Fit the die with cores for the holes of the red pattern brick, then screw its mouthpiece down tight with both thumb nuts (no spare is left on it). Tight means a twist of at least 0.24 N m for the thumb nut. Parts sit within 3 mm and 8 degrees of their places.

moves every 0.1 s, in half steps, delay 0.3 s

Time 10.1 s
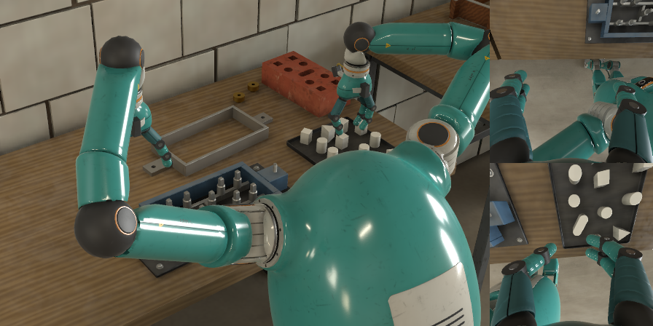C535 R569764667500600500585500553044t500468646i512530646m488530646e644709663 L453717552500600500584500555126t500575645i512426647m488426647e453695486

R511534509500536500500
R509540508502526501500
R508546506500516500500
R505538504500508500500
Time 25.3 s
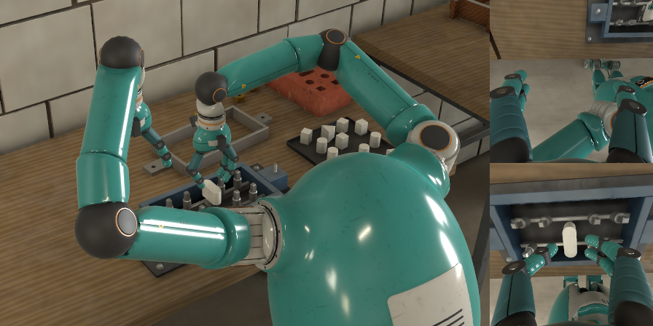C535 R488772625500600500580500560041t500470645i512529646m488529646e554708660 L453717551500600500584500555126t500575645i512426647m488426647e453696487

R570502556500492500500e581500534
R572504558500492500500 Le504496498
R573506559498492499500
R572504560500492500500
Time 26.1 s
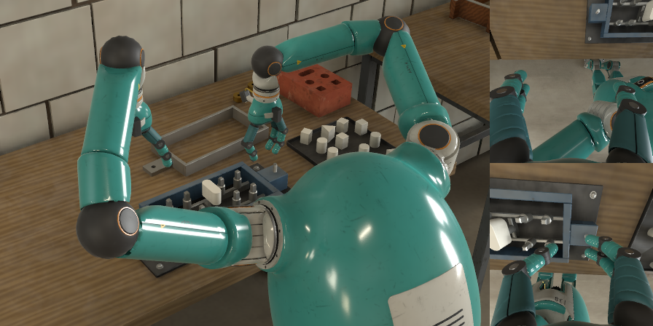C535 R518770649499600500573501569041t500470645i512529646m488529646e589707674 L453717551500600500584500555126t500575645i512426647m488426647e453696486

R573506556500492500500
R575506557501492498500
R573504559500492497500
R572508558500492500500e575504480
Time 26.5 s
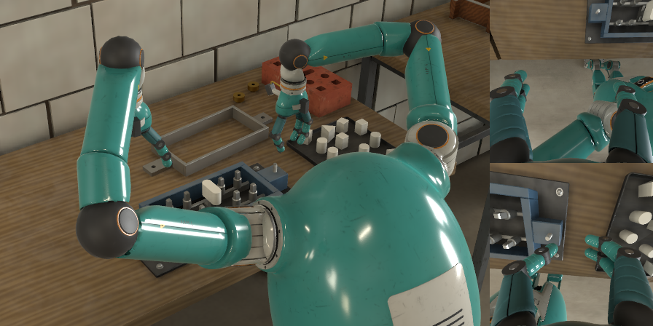C535 R534771661499600500568500573041t500470645i512529646m488529646e608710676 L453717551500600500584500555126t500575645i512426647m488426647e453696486

R573518556500494500500
R564530548500494500500
R548546539
R528548525
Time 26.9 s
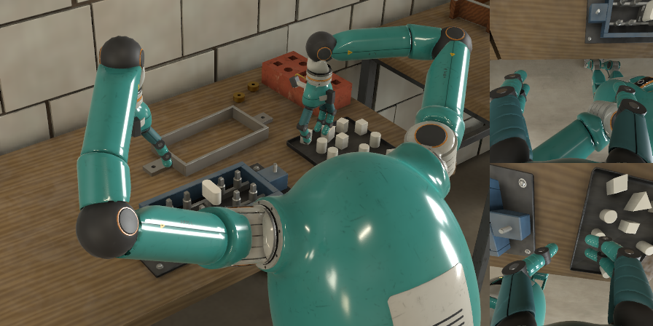C535 R550772673500600500564500577041t500470645i512529646m488529646e625712673 L453717551500600500584500555126t500575645i512426647m488426647e453696486

R513542513
R505528504
R501514498
R500504500
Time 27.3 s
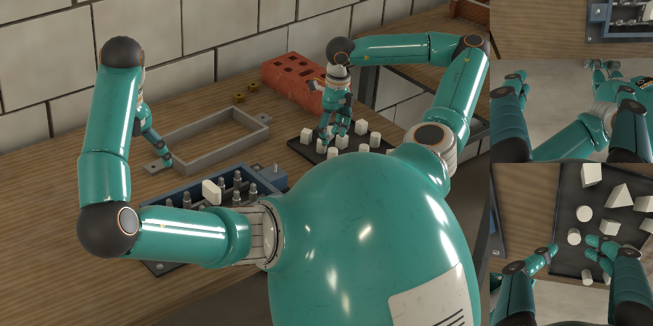C535 R561781682500600499561501579041t500470645i512529646m488529646e635716670 L453717552500600500584500555126t500575645i512426647m488426647e453695486

hold
hold
hold
R500502497
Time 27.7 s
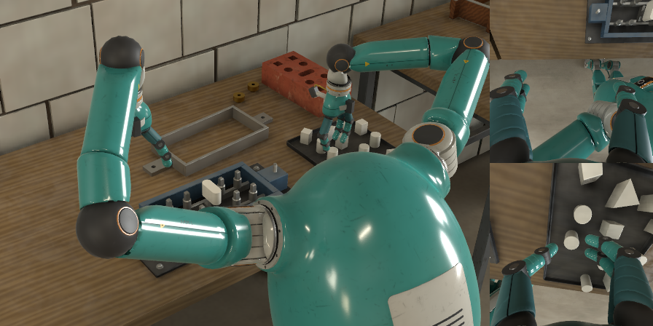C535 R561785682500600500561500579041t500470645i512529646m488529646e635717670 L453717551500600500584500555126t500575645i512426647m488426647e453695486

R500506497
R500516497
R498522496
R498524496
R500524497
R501520498
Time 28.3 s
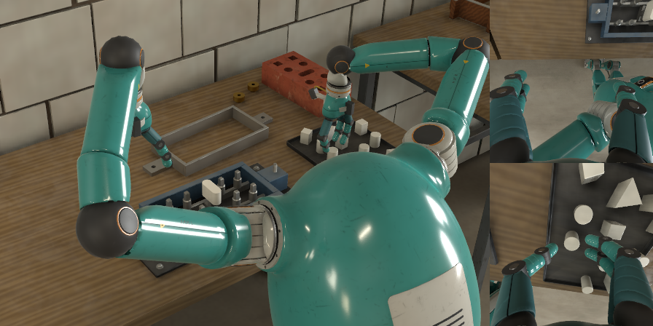C535 R561787682500600500562500579041t500470645i512529646m488529646e635718671 L453717551500600500584500555126t500575645i512426647m488426647e453695486

R500514500
R500508500
hold
hold
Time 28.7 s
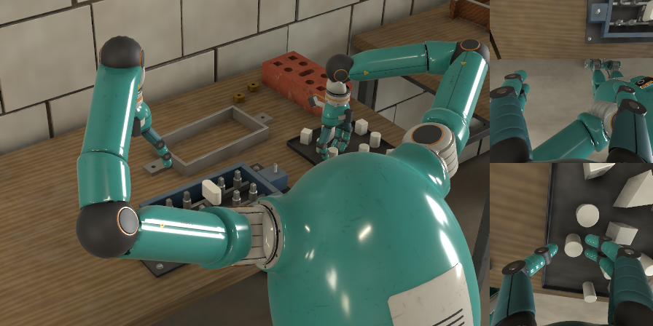C535 R561791681500600500562500579041t500470645i512529646m488529646e634719671 L453717551500600500584500555126t500575645i512426647m488426647e453695486

hold
Rt500504500i500496500m500496500
hold
Rt500504500i500496500
Rt500504500i500496500m500496500
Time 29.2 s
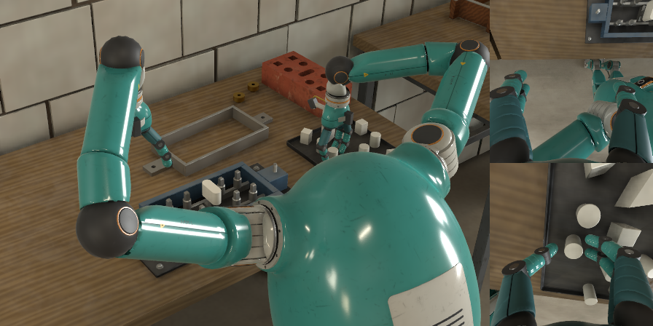C535 R561792681500600500562500579041t500470645i512529646m488529646e634720671 L453717551500600500584500555126t500575645i512426647m488426647e453695486

Rt500504501i500496501m500496501
Rt500504501i500496501
Rt500504500i500495500m500496500
Rt500505500i500494500m500495500
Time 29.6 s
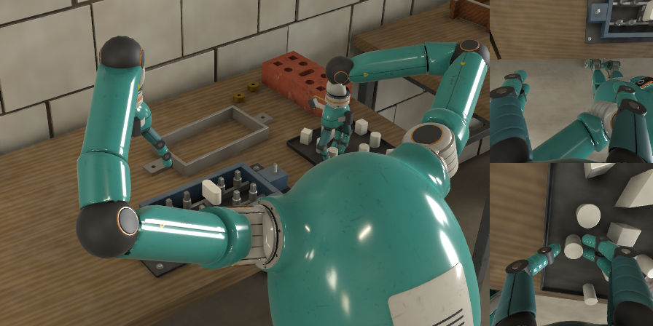C535 R561792681500600500562500579030t500476645i512523646m488524646e634720671 L453717551500600500584500555126t500575645i512426647m488426647e453695486

Rt500505500i500494500m500495500
Rt500502500i500497500m500495500
Rt500505498i500496498m500496499
Rt500513494i500490495m500491496
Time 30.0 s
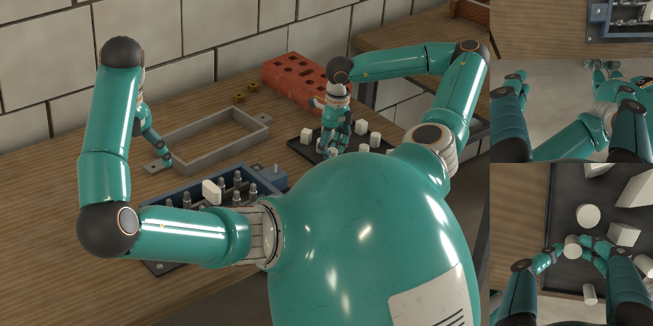C535 R561792681500600500562500579020t500481646i512518648m488519647e634720671 L453717551500600500584500555126t500575645i512426647m488426647e453695486

Rt500521491i500484494m500485494
Rt500521490i500484493m500484493
Ri500483494
R500496500
R500490500501500498500t500520491m500484494
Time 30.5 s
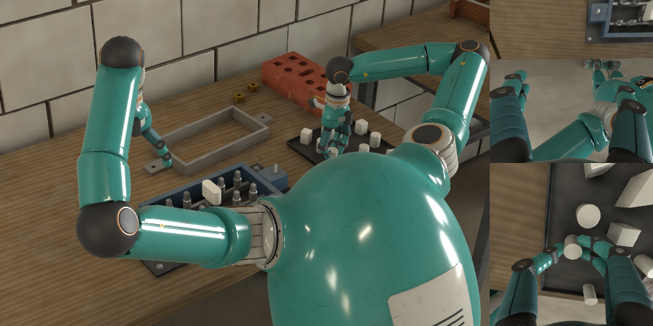C535 R561792681500600500562500579017t500483645i512517646m488518646e634720671 L453717552500600500584500555126t500575645i512426647m488426647e453695486

R500474500
R500456500
R496436499500498500500e502474491
R493422497500490500500
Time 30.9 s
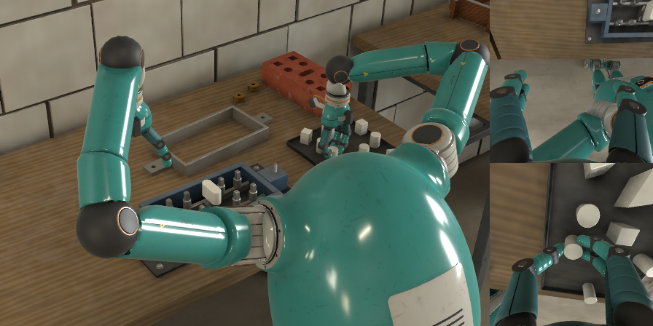C535 R561791681500600500562500579017t500483645i512516647m488518646e634719671 L453717552500600500584500555126t500575645i512426647m488426647e453695486

R480416487500482500500
R463422473500474500500
R444446461498468499500
R429468454498466499500
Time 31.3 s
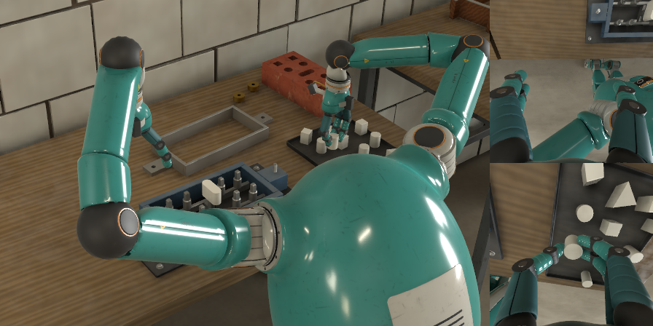C535 R560779681500600500559500581017t500483645i512516647m488518646e634715670 L453717552500600500584500555126t500575645i512426647m488426647e453697487

R424484451500466500500
R423494449500466500500e421488516
R425498450500468500500
R424498451500468500500
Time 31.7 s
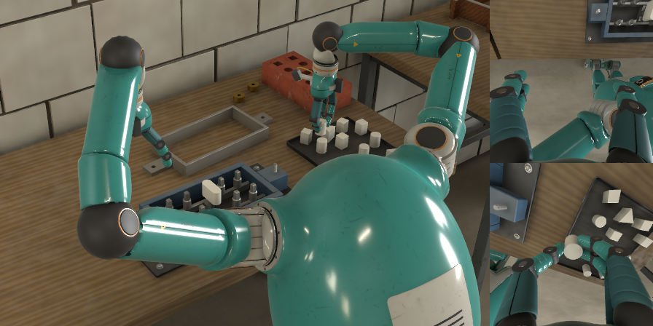C535 R547766672500600500537500593017t500483645i512516647m488518646e620711674 L453717551500600500584500555126t500575645i512426647m488426647e453696487

R424496451499466502500
R422498450499466502500
R420498449500468500500
R422496447500468500500e410494487
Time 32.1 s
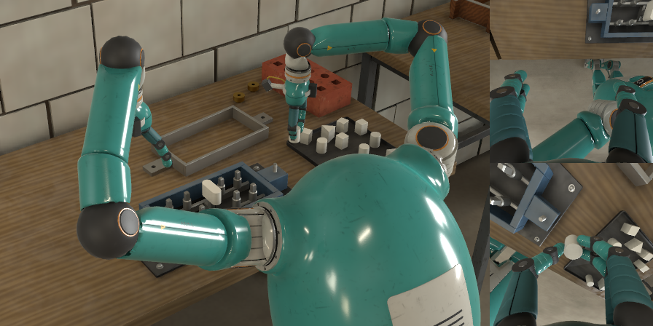C535 R531765661501600500513499599017t500483645i512516647m488518646e601710676 L453717551500600500584500555126t500575645i512426647m488426647e453696487

R422496447500466500500
R423500449499466502500
R422502450499468502500
R420498449502468501500
